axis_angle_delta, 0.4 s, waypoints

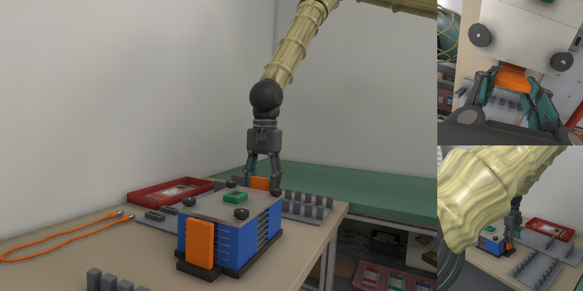R 688 -165 932, -1 0 -100, 96 -27 -1, 55. Base. Camera 596 612 1130, 27 -96 -13, -96 -27 3

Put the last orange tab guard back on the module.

position: 0.1 0.4 -2.0; gripper: 4.6
base: 0.0 0.0 0.0
